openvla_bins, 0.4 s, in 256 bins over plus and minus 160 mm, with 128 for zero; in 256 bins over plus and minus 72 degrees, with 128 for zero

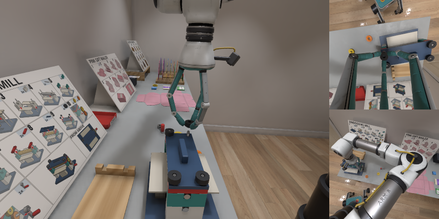R 67 35 452, -5 92 38, -64 27 -72, 20, tips 0 -16 199, 14 8 199, -14 8 199. Base. Camera 364, 5 -92 -38

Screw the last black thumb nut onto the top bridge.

128 128 129 128 128 128 7 128 128 128 128 128 128 128 128 128 128 128 128
